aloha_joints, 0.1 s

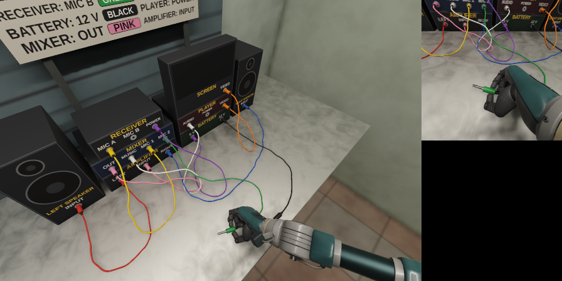R joints 6 65 -57 125 -163 26 -108, 326 -83 -3, -12 52 -85, 98 22 0, 6, tips 18 30 106, 19 58 108, 6 43 74, -10 40 66, -21 39 60. Torso joints 712. Base. Camera 130 -8 652, 67 -3 -74, -5 -100 0
[0.105, 1.133, -0.997, 2.187, -2.837, 0.449, -1.877, 0.06, 0.018, 0.030, 0.106, 0.019, 0.058, 0.108, 0.006, 0.043, 0.074, -0.010, 0.040, 0.066, -0.021, 0.039, 0.060, 0.712, 0.000, 0.000, 0.000]

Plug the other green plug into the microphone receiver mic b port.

[0.104, 1.131, -0.998, 2.184, -2.838, 0.448, -1.877, 0.05, 0.018, 0.028, 0.107, 0.019, 0.053, 0.108, 0.006, 0.043, 0.074, -0.010, 0.040, 0.066, -0.021, 0.039, 0.060, 0.712, 0.000, 0.000, 0.000]
